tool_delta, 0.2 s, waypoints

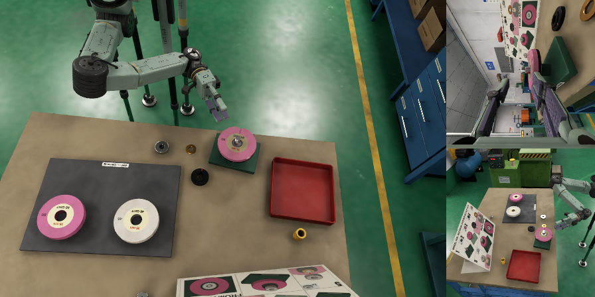R 54 839 613, 46 0 -89, 0 100 0, 44. Camera 951, 6 87 49, 100 -7 0

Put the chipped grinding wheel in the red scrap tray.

R501519504501499501500
